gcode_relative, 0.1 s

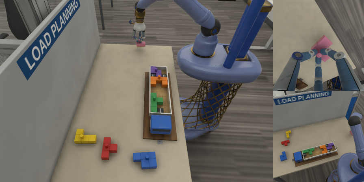R 499 -180 90, 1 0 -100, -92 -38 -1, 10, tips 0 -12 146, 12 7 147, -11 6 146. Base. Camera 452 1045 803, 4 -69 -72, -100 -6 1

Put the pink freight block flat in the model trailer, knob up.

G91 G1 X0.0 Y1.1 Z2.7 A0.0 B0.0 C0.5 S0.0
